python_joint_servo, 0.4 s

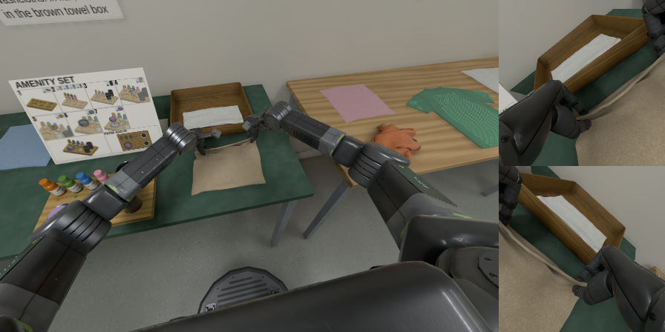R joints 58 29 -65 69 51 -46 24, 634 -138 33, 5 12 -99, 95 29 9, 1, tips 15 29 124, 18 45 124, 6 45 63, -10 43 56, -22 42 51. L joints 53 18 -61 76 24 -61 53, 610 55 30, 8 -11 -99, -100 5 -9, 2, tips 14 -29 124, 18 -46 124, 6 -45 63, -10 -42 56, -22 -42 51. Torso joints 332. Base. Head -12 52. Camera 74 -16 596, 59 -13 -80, -21 -98 0
right.servo_j([1.019, 0.501, -1.127, 1.207, 0.887, -0.799, 0.411])
right.gripper.move(0.001)
right.move_thumb(0.015, 0.029, 0.124)
right.move_index(0.018, 0.045, 0.124)
right.move_middle(0.006, 0.045, 0.063)
right.move_ring(-0.010, 0.043, 0.056)
right.move_little(-0.022, 0.042, 0.051)
left.servo_j([0.926, 0.312, -1.065, 1.321, 0.411, -1.063, 0.919])
left.gripper.move(0.002)
left.move_thumb(0.014, -0.029, 0.124)
left.move_index(0.018, -0.046, 0.124)
left.move_middle(0.006, -0.045, 0.063)
left.move_ring(-0.010, -0.042, 0.056)
left.move_little(-0.022, -0.042, 0.051)
torso.move(0.332)
base.move(0.000, 0.000, 0.000)
head.move(-0.209, 0.909)

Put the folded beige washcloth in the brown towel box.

right.servo_j([1.024, 0.496, -1.126, 1.196, 0.893, -0.799, 0.401])
right.gripper.move(0.031)
right.move_thumb(0.015, 0.014, 0.124)
right.move_index(0.015, 0.079, 0.125)
right.move_middle(0.006, 0.044, 0.071)
right.move_ring(-0.010, 0.041, 0.065)
right.move_little(-0.022, 0.040, 0.056)
left.servo_j([0.949, 0.291, -1.059, 1.258, 0.431, -1.038, 0.888])
left.gripper.move(0.030)
left.move_thumb(0.015, -0.014, 0.124)
left.move_index(0.015, -0.078, 0.125)
left.move_middle(0.006, -0.044, 0.073)
left.move_ring(-0.010, -0.041, 0.062)
left.move_little(-0.022, -0.040, 0.056)
base.move(0.000, 0.000, -0.001)
